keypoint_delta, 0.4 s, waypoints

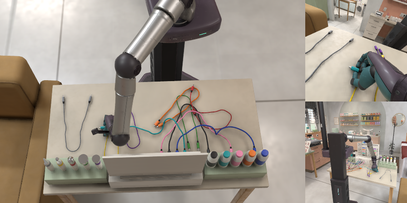R -254 1784 740, -38 92 2, -2 -3 100, 8, tips 18 31 107, 18 63 108, 6 43 74, -10 41 66, -21 40 59. Base. Camera 2581, -1 90 44, 100 1 0

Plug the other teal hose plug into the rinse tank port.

R500500500500501507500501494t500504500i501491500m500500500r500500499l500500500 B500500500
